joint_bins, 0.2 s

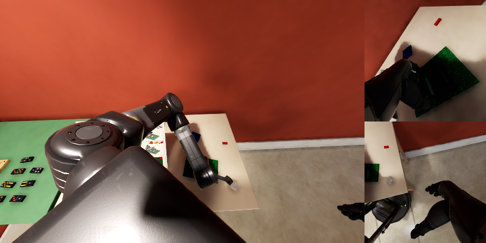R joints 66 79 -66 111 -81 82 -144, 331 -330 295, -57 29 -77, 82 8 -57, 96, tips 15 -12 123, 21 106 124, 4 106 125, -13 107 122, -28 104 102. L joints 62 20 -123 115 28 -97 139, 269 104 34, -11 6 -99, -88 -46 7, 38, tips 15 -10 124, 14 -82 125, 6 -45 63, -10 -42 56, -22 -42 51. Torso joints 397. Base. Head 40 52. Camera 47 45 722, 47 40 -79, 64 -77 0

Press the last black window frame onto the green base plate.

128 128 128 128 128 128 128 255 128 128 128 128 128 128 128 128 128 128 128 128 128 128 128 129 129 129 130 129 127 128 64 126 146 133 126 110 133 128 128 128 128 127 128 128 128 128 128 128 128 128 128 128
